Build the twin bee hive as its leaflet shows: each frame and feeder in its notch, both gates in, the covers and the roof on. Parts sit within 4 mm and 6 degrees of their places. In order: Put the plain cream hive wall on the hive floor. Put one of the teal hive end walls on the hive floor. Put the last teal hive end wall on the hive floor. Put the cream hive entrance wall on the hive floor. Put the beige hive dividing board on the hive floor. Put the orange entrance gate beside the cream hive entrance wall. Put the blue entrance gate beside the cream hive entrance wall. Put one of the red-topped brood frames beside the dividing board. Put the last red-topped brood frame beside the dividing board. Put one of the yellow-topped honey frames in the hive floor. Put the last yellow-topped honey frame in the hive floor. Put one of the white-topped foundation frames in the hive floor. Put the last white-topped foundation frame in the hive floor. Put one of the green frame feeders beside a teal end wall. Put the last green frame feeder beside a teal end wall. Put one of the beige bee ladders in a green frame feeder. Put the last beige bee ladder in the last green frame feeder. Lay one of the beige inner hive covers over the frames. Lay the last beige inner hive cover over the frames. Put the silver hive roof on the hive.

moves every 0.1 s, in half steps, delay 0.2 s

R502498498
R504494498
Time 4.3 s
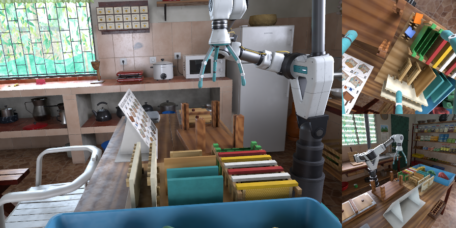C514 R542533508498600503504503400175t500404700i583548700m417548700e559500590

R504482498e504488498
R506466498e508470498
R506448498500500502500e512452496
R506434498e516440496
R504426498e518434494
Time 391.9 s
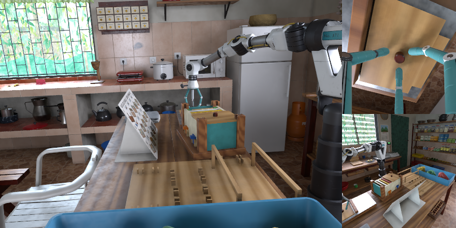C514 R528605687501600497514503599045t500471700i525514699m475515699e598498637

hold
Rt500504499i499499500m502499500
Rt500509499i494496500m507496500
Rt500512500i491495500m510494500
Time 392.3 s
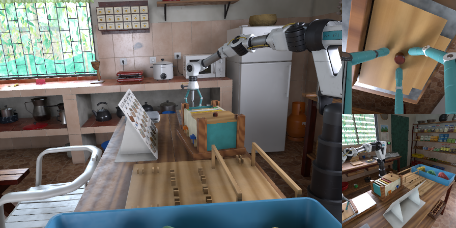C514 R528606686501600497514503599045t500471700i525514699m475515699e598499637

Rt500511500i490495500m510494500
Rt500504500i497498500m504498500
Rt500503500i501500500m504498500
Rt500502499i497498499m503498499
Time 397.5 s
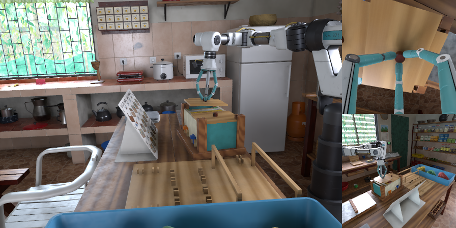C514 R536563576491600498510503599016t500487698i514508699m488507698e604490640

hold
R502498498
R502500498
R504504498
R504506496
R504506496
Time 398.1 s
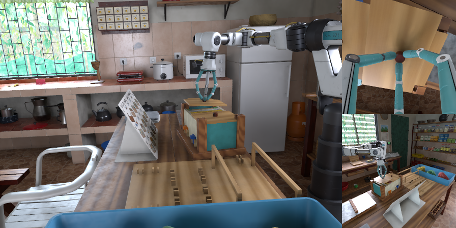C514 R535563576490599498511503599016t500487698i514508699m488507698e604490640

R504506498
R504506498
R504508500
Ri482490492
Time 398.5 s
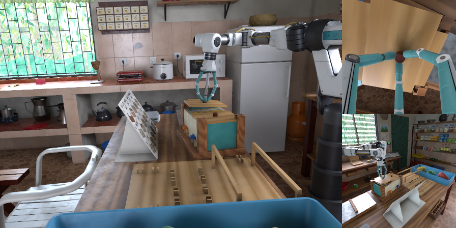C514 R535565576490599498511503599016t500487698i514508699m488507698e604490640

R506502500
R508500500
R512500500
R510500500500502498500
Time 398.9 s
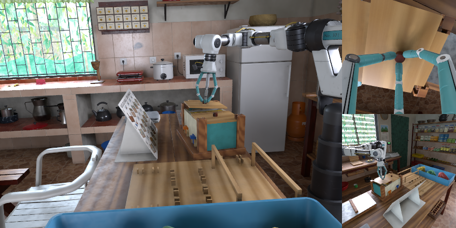C514 R536566576490599498511503599016t500487698i514508699m488507698e604490640

R504502498502502494500
R500504496502500490500
R496508496502500488500
R496508498502500488500
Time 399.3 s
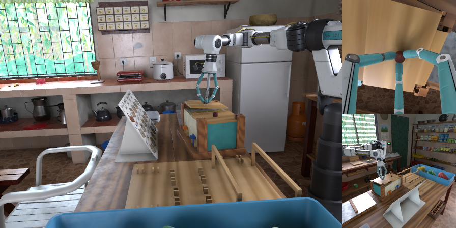C514 R537567576491600498511503599016t500487698i514507699m488507698e605490641

R498506502
R498506504502500494500
R498504506
R498506506
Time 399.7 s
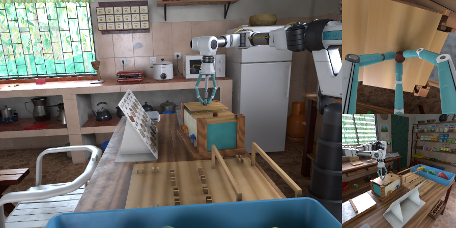C514 R536569576497600500511501599016t500487698i514507699m488507698e601491639

R500506504
R502506502500500500500
R502504500
R502504498
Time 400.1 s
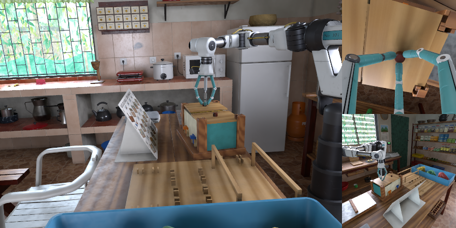C514 R535570578499600500511500599016t500487698i514508699m488507698e600492639

R502506498
R504508496
R504508498
R504506498
